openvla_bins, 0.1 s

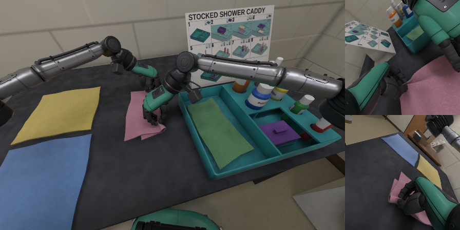R -51 22 450, 1 64 76, -97 21 -16, 2, tips 16 40 122, 21 57 125, 4 56 124, -12 53 122, -27 84 109. L -92 -105 558, 3 64 77, -97 21 -14, 3, tips 16 -39 124, 22 -57 125, 4 -57 126, -12 -51 122, -28 -53 109. Base. Head 6 37. Camera 387, -2 -64 -77

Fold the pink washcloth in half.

128 128 128 128 128 128 0 128 128 128 128 128 128 128 128 128 128 128 128 128 128 128 128 128 128 128 128 128 0 128 128 128 128 128 128 128 128 128 128 128 128 128 128 128 128 128 128 128 128
